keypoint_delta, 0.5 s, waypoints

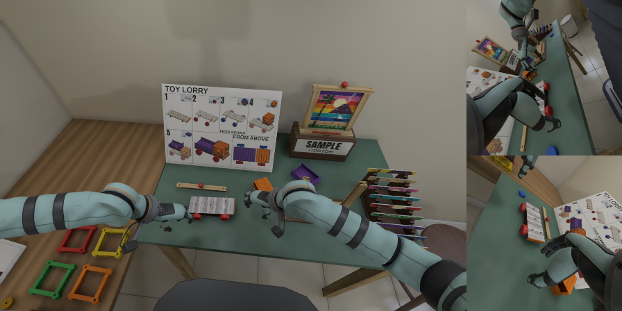R 71 624 297, -1 100 1, -75 -1 67, 48, tips 13 10 105, 17 69 105, 3 71 105. L -150 585 235, -1 100 1, -92 0 -39, 30, tips 13 -10 105, 13 -68 105, 5 -37 62. Base. Head 6 49. Camera 685, 0 77 64, 100 0 0

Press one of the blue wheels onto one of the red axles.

R695507445492500495509501500t500499500i500500500m500498500 L499498498496500494504501500t500500500i500500500m500500500 B500500500 E501500
